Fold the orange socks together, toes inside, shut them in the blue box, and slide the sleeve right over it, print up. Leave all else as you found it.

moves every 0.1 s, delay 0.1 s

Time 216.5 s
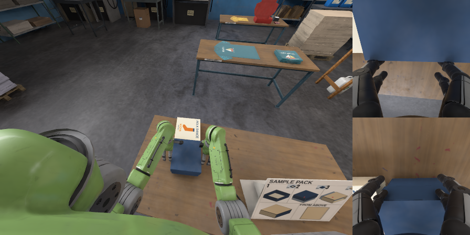C552 R548687321497600500490500401112t518436647i518564647m482564646r482436647e552639245 L490686326501600499490499400112t518564646i518436647m482437647r482564647e458623256

Rm500499501
hold
Rr500499500 L505499499t502501500
R495500499 L505500499
R495501499 L505501499
R496501499 L505501499i500500499
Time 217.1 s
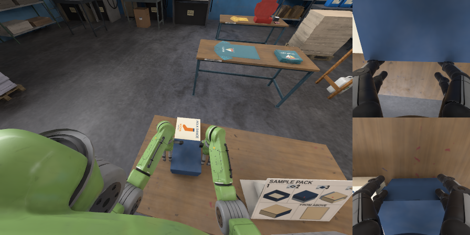C552 R548688321497600500489500401112t518436647i518564647m482564647r482436646e552639245 L490687326501600499490500401112t518564647i518436647m482437647r482564647e458623256

R496501500 L505501499
R495502500 L505501499t503500500
R495502499 L505502499
R495501499 L505502500
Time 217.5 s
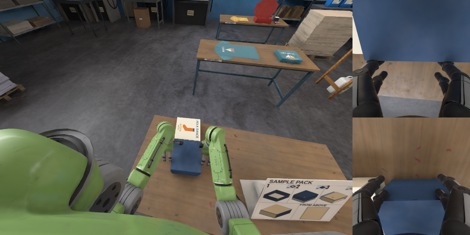C552 R548689321497600500490500401112t518436647i518564647m482564647r482436646e552640244 L490688326501600499490499401112t519564647i518436646m482437647r482564647e458624256

R495501499 L505501500i500500501
R495502500 L505501499501500499500t502501499
R495502499r500500501 L505501499
R495502499 L505502499
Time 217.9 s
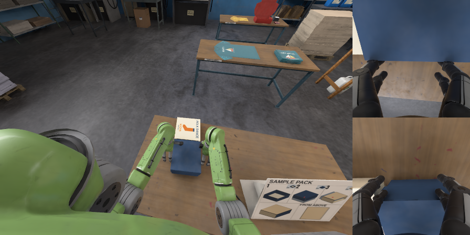C552 R548690321497600500490500401112t518436647i518564647m482564647r482436646e552640244 L490689326501600500490500401112t519564647i518436646m482437647r482564647e458624256

R495502499 L505502499i500501500
R495502499 L505501499
R495501500 L505501499
R496501499500501501500 Lt501500500
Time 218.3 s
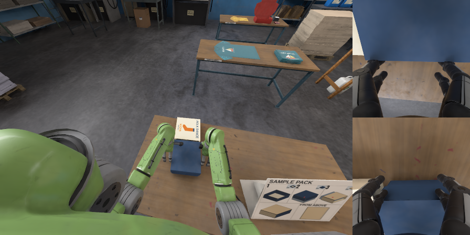C552 R548692321497600500490500401112t518436647i518564647m482564647r482436647e552640244 L490691326501600500490500401112t519564646i518437647m482437647r482564647e458625255

Rr500500499 L505500499
R495499499
hold
Lt502500501
Li500500501
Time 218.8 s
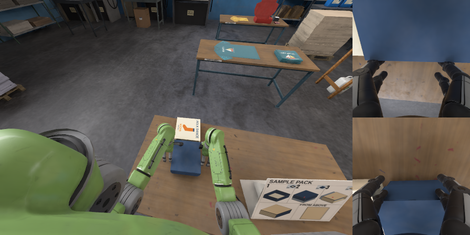C552 R548692321497600500489500401112t518436647i518564647m482564647r482436646e552640244 L490691326501600500490500401112t518564647i518436647m482437647r482564647e458625255

hold
R495499500 L505499499
R495500499 L505500499
R496501499 L505501499i500500499
R495501500 L505501499
R495502500 L504502499t502500499i500500499
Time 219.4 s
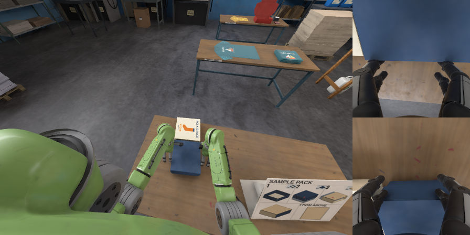C552 R548693321497600500489500401112t518436647i518564647m482564647r482436646e552641244 L490692326501600500490500401112t518564647i518436647m482437647r482564647e458625255

R495503499m500500499 L504503499
R495503499 L505503499t502501499
R496503500 L505503500
R496503500 L505503500
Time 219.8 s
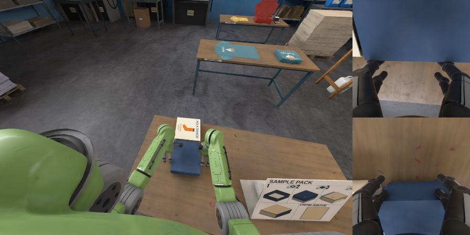C552 R548695321497600500489500401112t518436647i518564647m482564646r482436646e552641243 L490693326501600500490500401112t518564646i518436646m482437647r482564647e458626255

R495503500m500500501 L505503499
R495503499r500500501 L505503499
R495503499m500500501 L505503499i500500501
R495503500 L505503499
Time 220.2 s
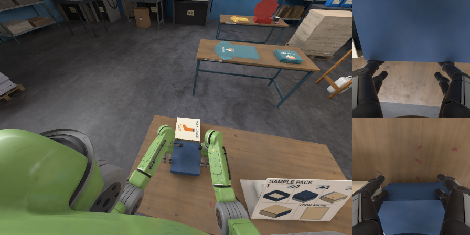C552 R548696321497600500489500401112t518436647i518564647m482564647r482436647e552641243 L490695326501600500490500401112t518564646i518436646m482437647r482564647e458626256

R495503500 L505503499
R495503499 L505502500t502501500i500501500
R496503499r500499499 L505502500
R496503499 L505503499
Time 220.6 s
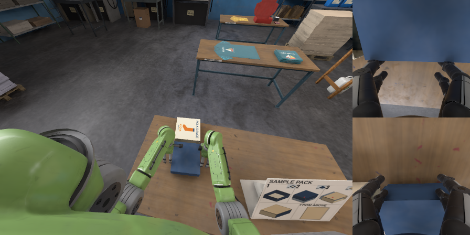C552 R548698321497600500489500401112t518436647i518564647m482565647r482436647e552642243 L490697326501600500490500401112t518564646i518436647m482437647r482564647e458627256

R495503500 L505504499
R495504500m500499500 L505503499
R495503500 L505503499
R495503500 L505503499
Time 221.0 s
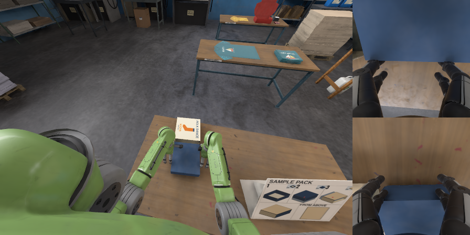C552 R548700321497600500489500401112t518436647i518564647m482564647r482436647e552642243 L490699326501600500490500401112t518564646i518436647m482437647r482564647e458628256

R495503499 L505503499t502500501
R495503499r500499500 L504503499
R495502500 L505502500t502500500i500500499
R496501500 L505501500
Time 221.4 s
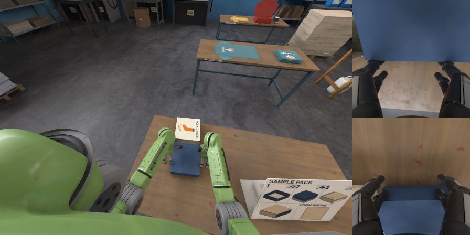C552 R548702321497600500489500401112t518436647i518564647m482564647r482436647e552642243 L490701326501600500490500401112t518564647i518436647m482437647r482564647e458628256

R500499499500500500500m500499500 L500498499500500500500
hold
Li500500501
hold
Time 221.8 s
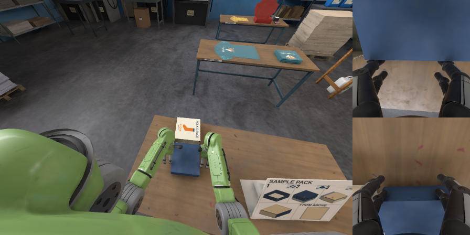C552 R548702321497600500489500401112t518436647i518564647m482564647r482436647e553642243 L490701326501600499489499401112t520564647i518436646m482437647r482564647e458628256

hold
R502498499 L496497501
R505496498500500499500 L492494502501500501500t500500499
R507492499500501498500 L493487500501502501500t499500500
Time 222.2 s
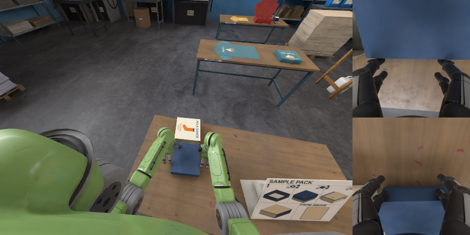C552 R549702321497600500489500401112t518436647i518564647m482563647r482435647e553642243 L489701326501600500489500401112t520564647i518436647m482437647r482564647e458628256

R506488501r500501500 L496480498500504501500
R503483503500500499500m500501500 L499476496500507500500
R501480505 L502477494500510500500t499500500
R499480507 L504484494500512500500
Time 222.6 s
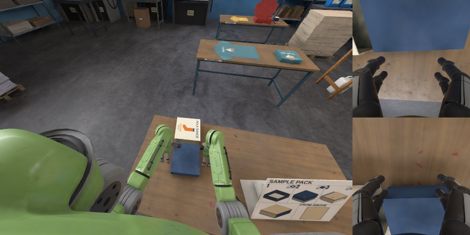C552 R551696322499600500489500401112t518436647i518564647m482564647r482436647e553641244 L487692325500600501481501402112t519564647i518436647m482437647r482564647e457626254

R498482508 L506493494500514500500
R498487510 L508497495500516501500
R498493511 L510497494499516501500
R498496513 L510497494499516500500
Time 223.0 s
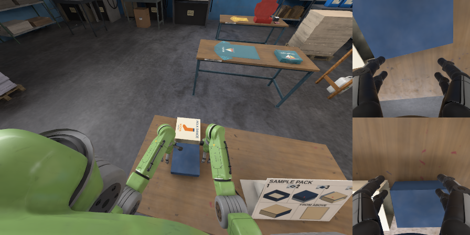C552 R550690326499600500489500401112t518436647i518564647m482564647r482436647e553639248 L490689323500600501460501408112t518564647i518436647m482437647r482564647e457625253

R497497516 L511498494500516499500
R496497517 L512499494500516500500
R495497518 L512499493500516500500
R495497520 L512498493500516500500
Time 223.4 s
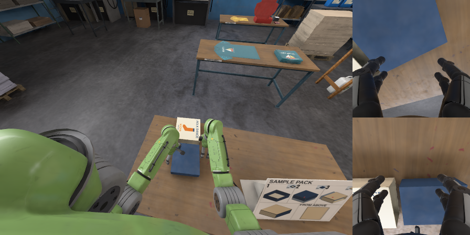C552 R549689333499600500489499401112t518436647i518564647m482564647r482436647e552637255 L495688321500600500440500420112t518564647i518436647m482437647r482564647e457625254

R495497521 L512498494500516499500
R495498521 L512499494500516499500
R495498522 L512500494500515500500
R495498521 L511500494500515500500
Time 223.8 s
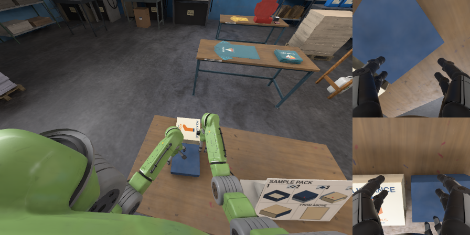C552 R547688343499600499489499401112t518436647i518564647m482564647r482436647e551634264 L500688318500600501422501437112t518564647i518436647m482437647r482564647e457625254

R496498520 L511500494500516500500
R496499519 L511501494500516500500
R496499519 L511501494500516500500
R495500518501501500500 L511502494500516500500
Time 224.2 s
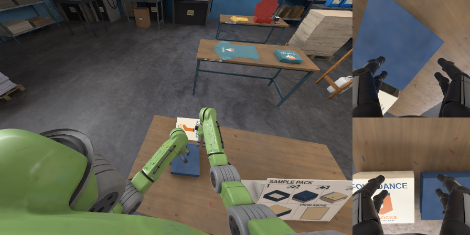C552 R545688352499600499489499401112t518436647i518564647m482564647r482436647e550630273 L505689316500600501410500457112t518564647i518436647m482437647r482564647e457626255

R496501518 L511502494499516500500
R496501518 L511502494499516499500
R495501518 L511503494500516499500
R495502518 L512504494500516500500
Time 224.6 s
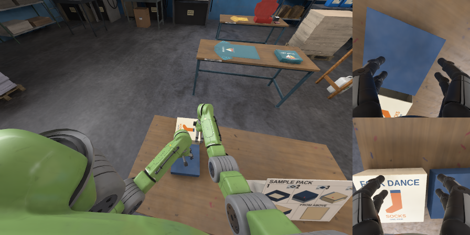C552 R543689360499600499488499401112t518436647i518564647m482564647r482436647e549626281 L510690314500600500402500481112t518564647i518436647m482437647r482564647e458627257

R496503517 L512504494500515500500
R496503516 L511503495500514500500
R496502514 L510503495500513500500
R498501511 L507502496500510499500
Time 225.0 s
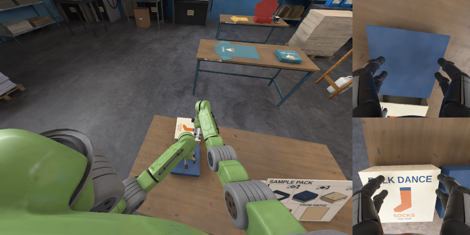C552 R541690367500600499488499401112t518436647i518564647m482564647r482436647e547619290 L514691312500600500400500501112t518564647i518436647m482437647r482564647e460628258

R499501507 L505502497500506499500
R499500502 L503501498500503500500
hold
hold
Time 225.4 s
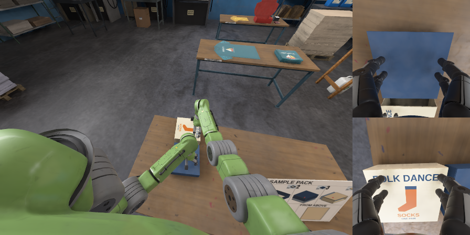C552 R540691370499600500488500401112t518436647i518564647m482564647r482436647e547615294 L517692311500600500401500512112t518564647i518436647m482437647r482564647e461629259

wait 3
R501499499
L501500499
R501499499
hold
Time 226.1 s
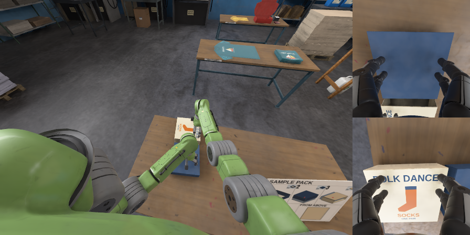C552 R540691371499600500488500401112t518436647i518564647m482564647r482436647e547615294 L517692311500600500401500511112t518564647i518436647m482437647r482564647e461629259

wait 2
R500501498 L500501499
R500505498 L500504499
R500507499 L500506499
R501507499 L500507499
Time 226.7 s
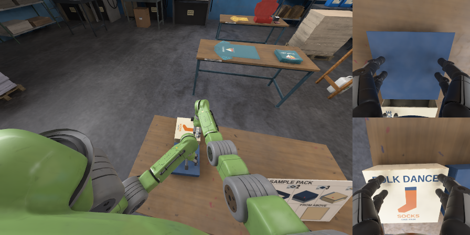C552 R540692371499600500488500401112t518436647i518564647m482564647r482436647e547615294 L517693311500600500401500511112t518564647i518436647m482437647r482564647e461629259

R500506499 L500506499
R500505498m500499500 L500505499
Rr500499500 L500505499
Lm500499500r500499500
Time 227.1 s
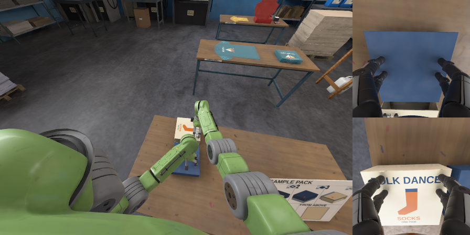C552 R540694371499600500488500401113t518436647i518565646m482565646r482437647e547614296 L517695312500600500401500511112t518564647i518436647m482437647r482565646e461630260

R501505498 L499504499
hold
Lr500498501
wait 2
Ri500499501m500498501
hold
Lr500498501
Li500500499m500499500
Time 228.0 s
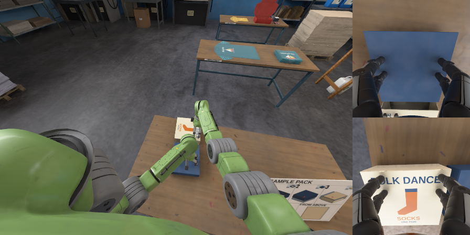C552 R540694372499600500488500401113t518436647i518564647m482565647r482436647e547614296 L517695312500600500401500511112t518564647i518436647m482436647r482565646e461630260

L500499498500500500500
L499497496r500497501
Ri500498500m500497500 L499495493
L498491489i500500501r500500499
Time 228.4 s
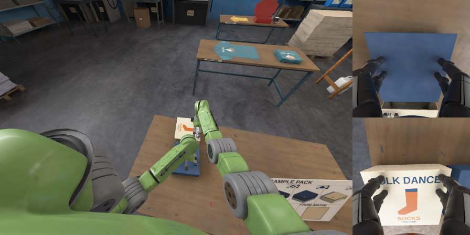C552 R540694371499600500488500401113t518436647i518565647m482565647r482437647e547614296 L517695311500600501401500511112t518564647i518436646m482435647r482563647e461630259

Rr500499500 L498491485m500501500r500501499
L498495482501500500500
L499499478
L499500476501500500500r500501500
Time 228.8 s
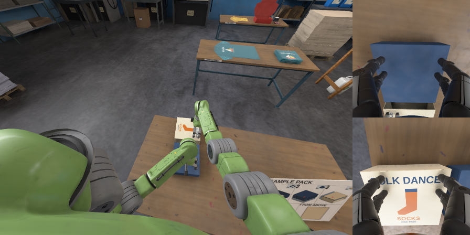C552 R540694372499600500488500401113t518436647i518564646m482564646r482436646e547614296 L516692305500600501401500511112t518564647i518436647m482436647r482563646e457628256

Rm500497501 L499500476502500500500
L499500475
Ri500497501 L499500476501500500500
L499501477502500499500
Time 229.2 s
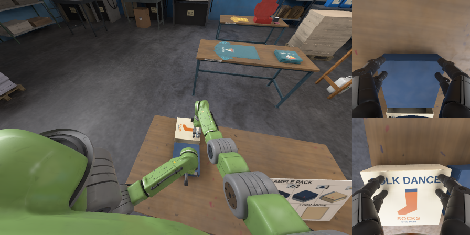C552 R540694372499600500488500401113t518436647i518564646m482564646r482436646e547614296 L516692294500600504401500511112t518564647i518436647m482436647r482564646e451627252

L499505478502500499500
L499512479502500500500
R501504498 L499516483502500500500
L499518491
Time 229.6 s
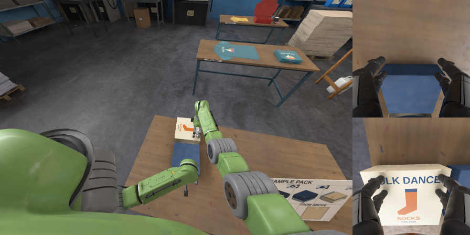C552 R540694372499600500488500401113t518436647i518564646m482564646r482436646e547614296 L515695285501600508401500511112t518564647i518436647m482436647r482564646e445627251

Rm500497502r500499501 L499520497501500499500
L500519500
Ri500497501 L500516500501500500500
R500505497i500498501m500497501r500499500 L500512500
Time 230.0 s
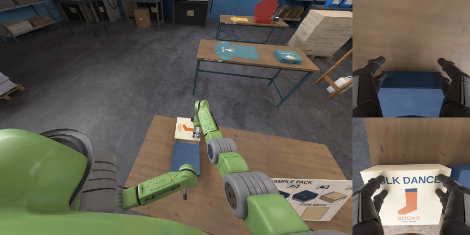C552 R540694372499600500488500401112t518436647i518563647m482564647r482436647e547614296 L515703284501600509401500511112t518564647i518436647m482436647r482564646e443629252

L501507500
L500503500
Ri500499501r500499499
Rm500498500
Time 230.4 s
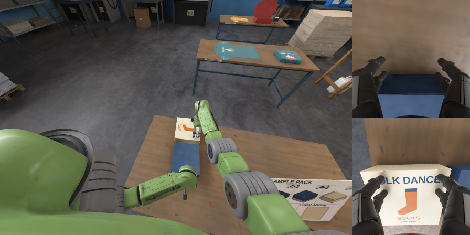C552 R540694372499600500488500401111t518436647i518563647m482564647r482436647e547614296 L515706284501600510401500511112t518564647i518436647m482436647r482564646e444630252

hold
R501504498m500498500
Ri500500501 L501500500
R501505497i500501500m500499500 L501500502
Rr500500499 L501500503
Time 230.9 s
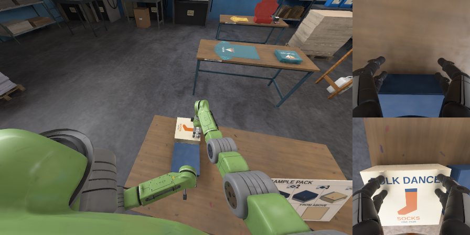C552 R540694371499600499488499401111t518436647i518563647m482563647r482436646e547613296 L515706284501599510401500511112t518564647i518436647m482436647r482564646e444630252

Rr500501500 L501500504
Ri500500499 L501500505
Rm500500499 L501500505
L501500504
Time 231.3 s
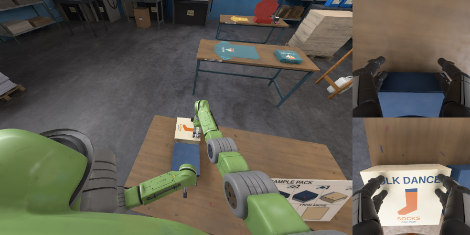C552 R540694371499600499488499401112t518436647i518563647m482563647r482436646e547613296 L515706285501600510401500511112t518564647i518436647m482436647r482564646e445630251

Rt500501500i500501500r500501501 L501500504
Rm500501500 L501499505
Rm500501501 L501499506
L502500506
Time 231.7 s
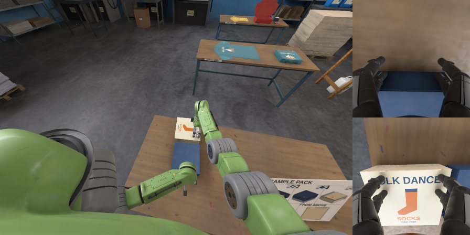C552 R540694371499600500488500401112t518436647i518564646m482563646r482436646e547614296 L515707288501600510401500511112t518564647i518436647m482436647r482564646e446630252

L502500505
L501499504
R500505497 L500500504
L501500503
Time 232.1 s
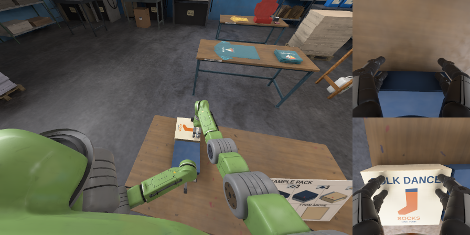C552 R540694372499600500488500401112t518436647i518564646m482564647r482436647e547614296 L516706290501600510401500511112t518564647i518436647m482436647r482564646e447631252

Lm500499500r500500501
hold
hold
L500500500r500499500
L500500501
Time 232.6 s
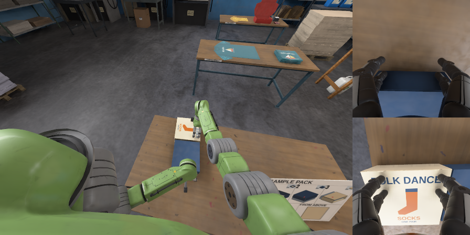C552 R540694372499600500488500401112t518436647i518564646m482564647r482436647e547614296 L516706291501599510401500511112t518564647i518436647m482436647r482564647e448631252

L500500502
L500500502
L501500503
L501500504
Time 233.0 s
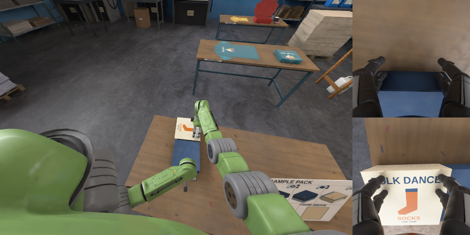C552 R540694372499600500488500401112t518436647i518564646m482564647r482436647e547614296 L516707292501600510401500511112t518564647i518436647m482436647r482564647e448631252

L500500504
L500500503m500501500
Ri500500501 L501499503
L501499504
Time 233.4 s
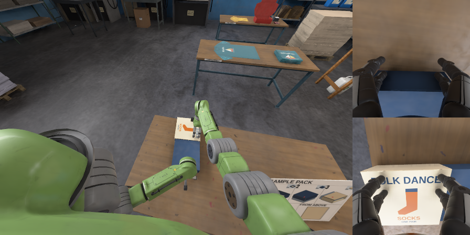C552 R540694372499600500488500401111t518436647i518564647m482564647r482436647e547614296 L516707294501600510401500511112t518564647i518436647m482436647r482564647e449631252

Rm500501500 L500500500r500500499
Ri500501500
hold
Ri500501500 Lm500500499
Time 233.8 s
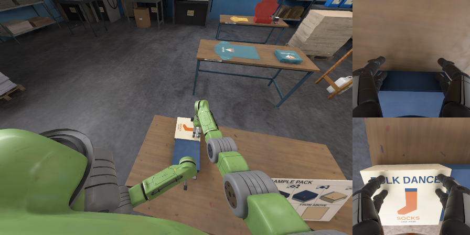C552 R540694372499600500488500401111t518436647i518563647m482564647r482436647e547613296 L516707294501600510401500512112t518564647i518436647m482436647r482564646e449631252

Ri500501500 Lr500500501
hold
Rr500500499 L501499499
R501507497
R501508497 Lm500499501
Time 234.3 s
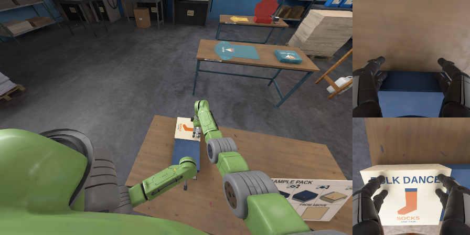C552 R540694372499600500488500401111t518436647i518564647m482564647r482436647e547613296 L516707294501599510401500511112t518564647i518436647m482437646r482564647e449631252

R500508496i500501500m500499500r500499500
R500509495t500499500 L500500500
Rm500498500
R501510496
hold
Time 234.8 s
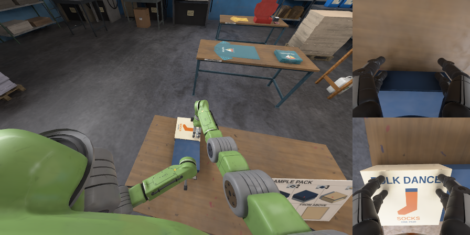C552 R540694372500600500488500401112t518436647i518564647m482565646r482436646e547613297 L516706294501599510401500511112t518564647i518436647m482436647r482564647e449631252

Rr500499501
hold
Rr500498501
Ri500499500m500498500
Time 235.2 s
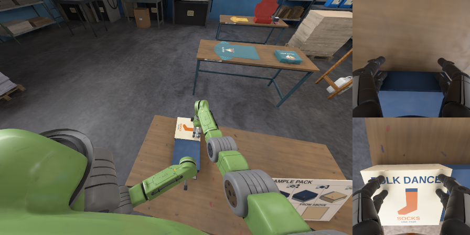C552 R541694372499600500488500401113t518436647i518565646m482565646r482437647e547613297 L516706294501599510401500511112t518564647i518436647m482436647r482564647e449631252

Rm500497501
L501500501500501500500
L501500502
Ri500499501
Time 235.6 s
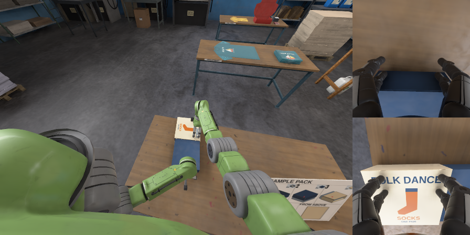C552 R540694373499600501488501401113t518436647i518565646m482565646r482437647e547613297 L516706294501599510401500512112t518564647i518436647m482436647r482564647e449631253

Rr500497499 L501500502m500500499
hold
L501500503500501500500
Ri500499501
